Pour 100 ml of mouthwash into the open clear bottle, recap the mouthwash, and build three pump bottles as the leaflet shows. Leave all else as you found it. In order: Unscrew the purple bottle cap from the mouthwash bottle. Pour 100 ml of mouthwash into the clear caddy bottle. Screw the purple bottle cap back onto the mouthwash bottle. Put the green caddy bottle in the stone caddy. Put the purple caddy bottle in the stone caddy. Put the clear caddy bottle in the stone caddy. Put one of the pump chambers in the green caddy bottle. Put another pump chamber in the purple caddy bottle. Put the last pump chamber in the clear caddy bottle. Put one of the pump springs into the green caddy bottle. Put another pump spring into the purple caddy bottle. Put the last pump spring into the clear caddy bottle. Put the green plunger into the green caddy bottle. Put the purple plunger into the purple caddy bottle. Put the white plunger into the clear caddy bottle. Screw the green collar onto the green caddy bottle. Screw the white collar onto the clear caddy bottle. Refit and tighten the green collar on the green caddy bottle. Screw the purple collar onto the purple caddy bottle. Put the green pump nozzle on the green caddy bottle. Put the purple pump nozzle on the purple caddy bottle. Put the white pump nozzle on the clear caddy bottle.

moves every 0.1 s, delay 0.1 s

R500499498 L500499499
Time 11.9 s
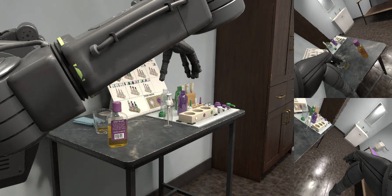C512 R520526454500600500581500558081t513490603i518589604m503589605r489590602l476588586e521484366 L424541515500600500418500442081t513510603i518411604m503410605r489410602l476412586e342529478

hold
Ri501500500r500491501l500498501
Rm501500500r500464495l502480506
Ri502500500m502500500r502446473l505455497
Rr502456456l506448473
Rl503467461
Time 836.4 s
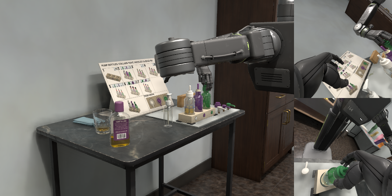C512 R571561615501600500516500401044t513511604i520568605m505567605r492534556l482532550e635500644 L520542570492577564509564424025t506479604i517421605m505463553r491464547l483465542e519513451

hold
hold
hold
hold
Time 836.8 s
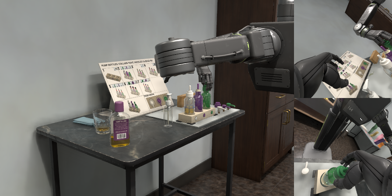C512 R571561615501600500516500401044t513511604i520568605m505567605r492534556l482532550e635500644 L520542570492577564509564424025t506479604i517421605m505463553r491464547l483465542e519513451

hold
hold
hold
hold
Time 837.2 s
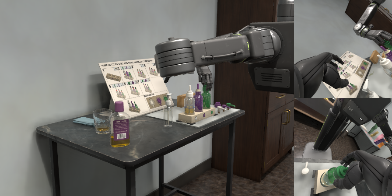C512 R571561615501600500516500401044t513511604i520568605m505567605r492534556l482532550e635500644 L520542570492577564509564424025t506479604i517421605m505463553r491464547l483465542e519513451

hold
hold
hold
hold
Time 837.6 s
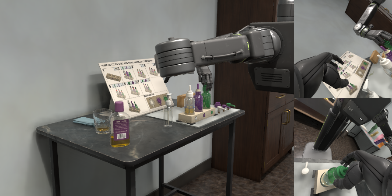C512 R571561615501600500516500401044t513511604i520568605m505567605r492534556l482532550e635500644 L520542570492577564509564424025t506479604i517421605m505463553r491464547l483465542e519513451

hold
hold
hold
hold
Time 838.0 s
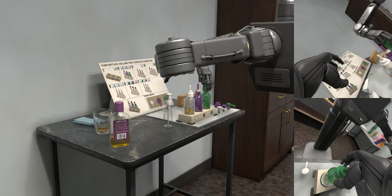C512 R571561615501600500516500401044t513511604i520568605m505567605r492534556l482532550e635500644 L520542570492577564509564424025t506479604i517421605m505463553r491464547l483465542e519513451

hold
hold
hold
hold
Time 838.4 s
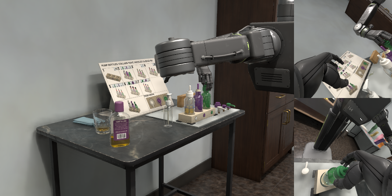C512 R571561615501600500516500401044t513511604i520568605m505567605r492534556l482532550e635500644 L520542570492577564509564424025t506479604i517421605m505463553r491464547l483465542e519513451

hold
hold
hold
hold
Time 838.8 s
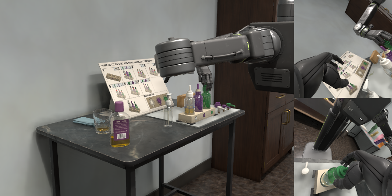C512 R571561615501600500516500401044t513511604i520568605m505567605r492534556l482532550e635500644 L520542570492577564509564424025t506479604i517421605m505463553r491464547l483465542e519513451

hold
hold
hold
hold
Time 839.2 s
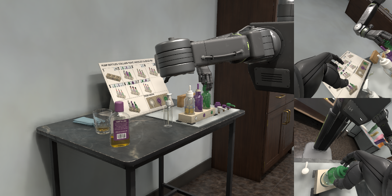C512 R571561615501600500516500401044t513511604i520568605m505567605r492534556l482532550e635500644 L520542570492577564509564424025t506479604i517421605m505463553r491464547l483465542e519513451

hold
hold
hold
hold
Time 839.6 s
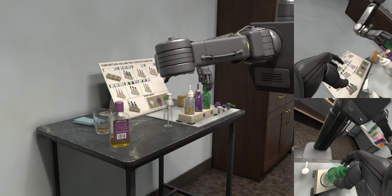C512 R571561615501600500516500401044t513511604i520568605m505567605r492534556l482532550e635500644 L520542570492577564509564424025t506479604i517421605m505463553r491464547l483465542e519513451

hold
hold
hold
hold
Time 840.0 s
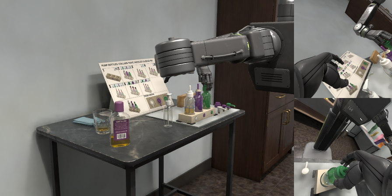C512 R571561615501600500516500401044t513511604i520568605m505567605r492534556l482532550e635500644 L520542570492577564509564424025t506479604i517421605m505463553r491464547l483465542e519513451

hold
hold
hold
hold
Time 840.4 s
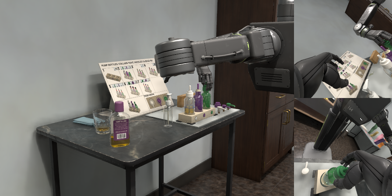C512 R571561615501600500516500401044t513511604i520568605m505567605r492534556l482532550e635500644 L520542570492577564509564424025t506479604i517421605m505463553r491464547l483465542e519513451

hold
hold
hold
hold
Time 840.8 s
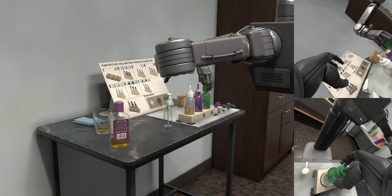C512 R571561615501600500516500401044t513511604i520568605m505567605r492534556l482532550e635500644 L520542570492577564509564424025t506479604i517421605m505463553r491464547l483465542e519513451

hold
hold
hold
hold
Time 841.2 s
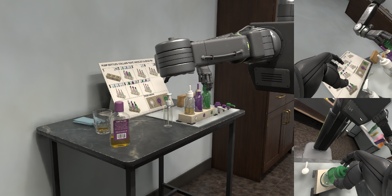C512 R571561615501600500516500401044t513511604i520568605m505567605r492534556l482532550e635500644 L520542570492577564509564424025t506479604i517421605m505463553r491464547l483465542e519513451

hold
hold
hold
hold
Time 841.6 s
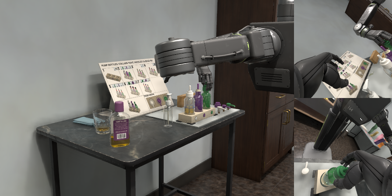C512 R571561615501600500516500401044t513511604i520568605m505567605r492534556l482532550e635500644 L520542570492577564509564424025t506479604i517421605m505463553r491464547l483465542e519513451

hold
hold
hold
hold
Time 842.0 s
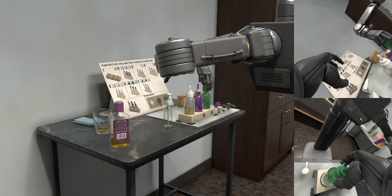C512 R571561615501600500516500401044t513511604i520568605m505567605r492534556l482532550e635500644 L520542570492577564509564424025t506479604i517421605m505463553r491464547l483465542e519513451

hold
hold
hold
hold
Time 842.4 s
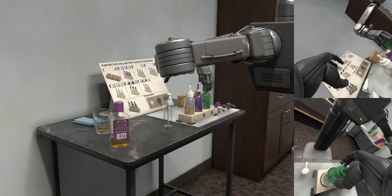C512 R571561615501600500516500401044t513511604i520568605m505567605r492534556l482532550e635500644 L520542570492577564509564424025t506479604i517421605m505463553r491464547l483465542e519513451

hold
hold
hold
hold
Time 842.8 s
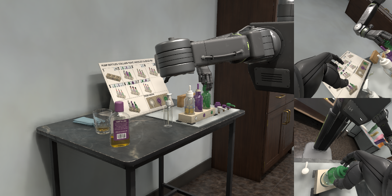C512 R571561615501600500516500401044t513511604i520568605m505567605r492534556l482532550e635500644 L520542570492577564509564424025t506479604i517421605m505463553r491464547l483465542e519513451

hold
hold
hold
hold
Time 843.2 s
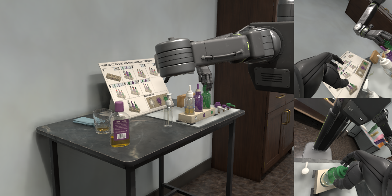C512 R571561615501600500516500401044t513511604i520568605m505567605r492534556l482532550e635500644 L520542570492577564509564424025t506479604i517421605m505463553r491464547l483465542e519513451

hold
hold
hold
hold
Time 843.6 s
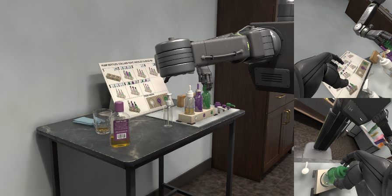C512 R571561615501600500516500401044t513511604i520568605m505567605r492534556l482532550e635500644 L520542570492577564509564424025t506479604i517421605m505463553r491464547l483465542e519513451

hold
hold
hold
hold
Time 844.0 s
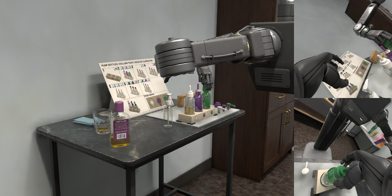C512 R571561615501600500516500401044t513511604i520568605m505567605r492534556l482532550e635500644 L520542570492577564509564424025t506479604i517421605m505463553r491464547l483465542e519513451

hold
hold
hold
hold
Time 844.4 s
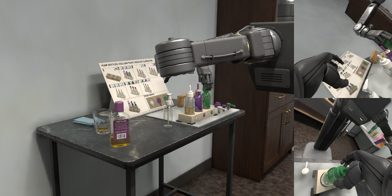C512 R571561615501600500516500401044t513511604i520568605m505567605r492534556l482532550e635500644 L520542570492577564509564424025t506479604i517421605m505463553r491464547l483465542e519513451

hold
hold
hold
hold
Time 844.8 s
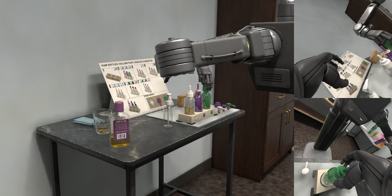C512 R571561615501600500516500401044t513511604i520568605m505567605r492534556l482532550e635500644 L520542570492577564509564424025t506479604i517421605m505463553r491464547l483465542e519513451

hold
hold
hold
hold
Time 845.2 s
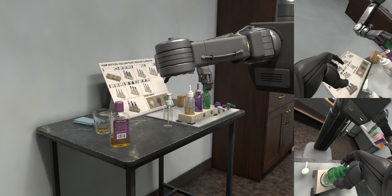C512 R571561615501600500516500401044t513511604i520568605m505567605r492534556l482532550e635500644 L520542570492577564509564424025t506479604i517421605m505463553r491464547l483465542e519513451

hold
hold
hold
hold
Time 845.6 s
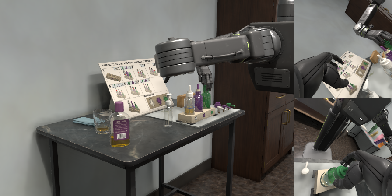C512 R571561615501600500516500401044t513511604i520568605m505567605r492534556l482532550e635500644 L520542570492577564509564424025t506479604i517421605m505463553r491464547l483465542e519513451

hold
hold
hold
hold
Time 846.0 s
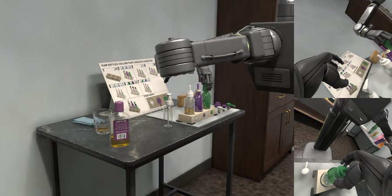C512 R571561615501600500516500401044t513511604i520568605m505567605r492534556l482532550e635500644 L520542570492577564509564424025t506479604i517421605m505463553r491464547l483465542e519513451

hold
hold
hold
hold
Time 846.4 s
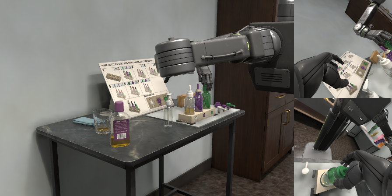C512 R571561615501600500516500401044t513511604i520568605m505567605r492534556l482532550e635500644 L520542570492577564509564424025t506479604i517421605m505463553r491464547l483465542e519513451

hold
hold
hold
hold
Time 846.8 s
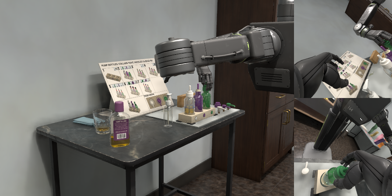C512 R571561615501600500516500401044t513511604i520568605m505567605r492534556l482532550e635500644 L520542570492577564509564424025t506479604i517421605m505463553r491464547l483465542e519513451

hold
hold
hold
hold
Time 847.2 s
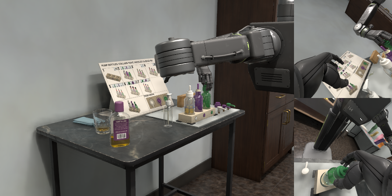C512 R571561615501600500516500401044t513511604i520568605m505567605r492534556l482532550e635500644 L520542570492577564509564424025t506479604i517421605m505463553r491464547l483465542e519513451

hold
hold
hold
hold
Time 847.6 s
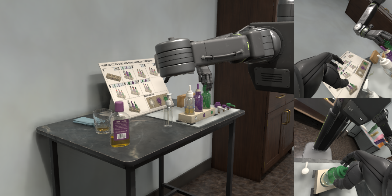C512 R571561615501600500516500401044t513511604i520568605m505567605r492534556l482532550e635500644 L520542570492577564509564424025t506479604i517421605m505463553r491464547l483465542e519513451

hold
hold
hold
hold
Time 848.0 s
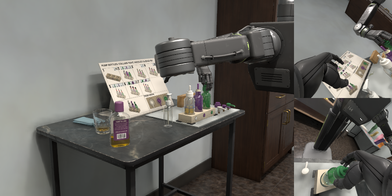C512 R571561615501600500516500401044t513511604i520568605m505567605r492534556l482532550e635500644 L520542570492577564509564424025t506479604i517421605m505463553r491464547l483465542e519513451

hold
hold
hold
hold
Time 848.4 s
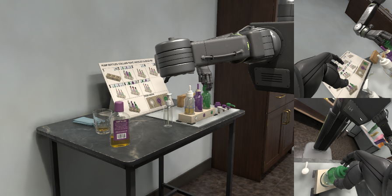C512 R571561615501600500516500401044t513511604i520568605m505567605r492534556l482532550e635500644 L520542570492577564509564424025t506479604i517421605m505463553r491464547l483465542e519513451

hold
hold
hold
hold
